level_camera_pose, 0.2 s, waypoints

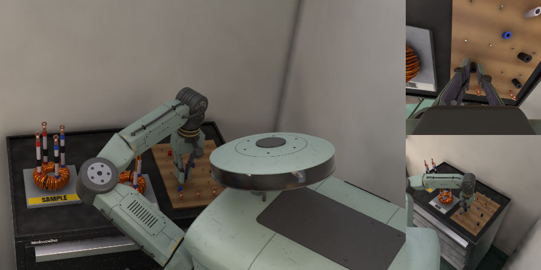R 67 1209 1568, 0 100 0, 90 0 44, 13. Base. Camera 1244, 6 56 83, 99 -10 0
R517802642500600500590500544013 B500500500

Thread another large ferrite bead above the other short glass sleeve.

R514793641499600500589500545000
